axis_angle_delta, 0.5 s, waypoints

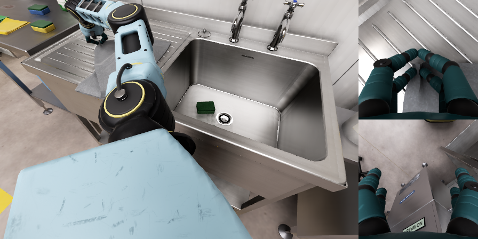R 418 -242 1033, 0 0 -100, 0 100 0, 112, tips 19 -66 131, 19 66 131, -19 66 131, -19 -66 131. L -27 920 922, 0 63 -77, 100 0 0, 0, tips 19 6 131, 19 -8 131, -19 -10 132, -19 11 131. Camera 77 70 1302, 20 56 -80, 94 -34 0

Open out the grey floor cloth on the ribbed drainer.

right position: 0.0 0.1 0.0; thumb: 0.0 0.0 0.0; index: 0.0 0.0 0.0; middle: 0.0 0.0 0.0; ring: 0.0 0.0 0.0
left position: 0.0 0.1 3.3; rotation: -0.56 -0.50 -0.66 0.4; thumb: 0.0 -0.8 -0.2; index: 0.0 1.0 -0.3; middle: 0.0 1.1 -0.3; ring: 0.0 -1.0 -0.3
